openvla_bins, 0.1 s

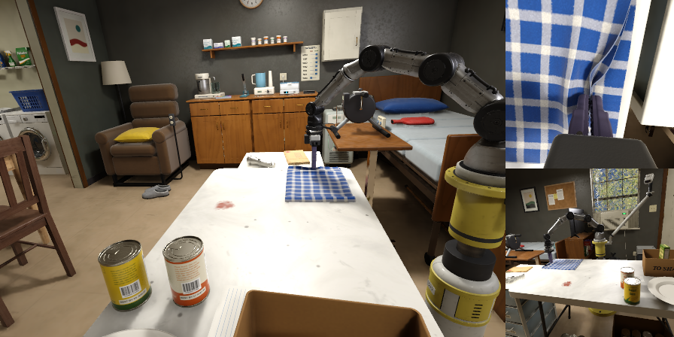R 261 -14 1140, 6 94 33, 14 -34 93, 3. Camera 419, -6 -94 -34

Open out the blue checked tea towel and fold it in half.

127 122 125 128 128 128 0
